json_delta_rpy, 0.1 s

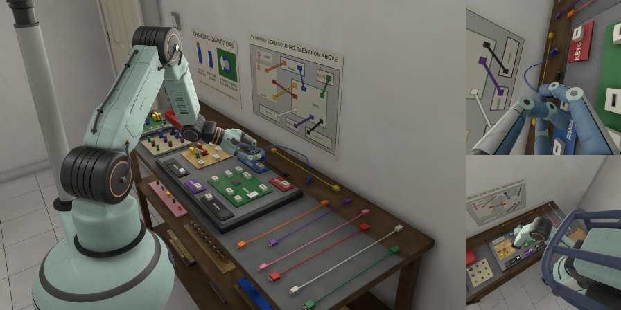R 552 166 100, 74 -50 -44, -35 27 -90, 10, tips 0 28 102, 6 -2 141, -5 -2 141. Base. Camera -118 -802 758, 43 76 -49, 84 -53 -8

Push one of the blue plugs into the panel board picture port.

{"arm": {"position": {"x": 5.0, "y": 3.6, "z": 4.7}, "rotation": {"roll": 4.4, "pitch": -0.8, "yaw": 0.1}}}
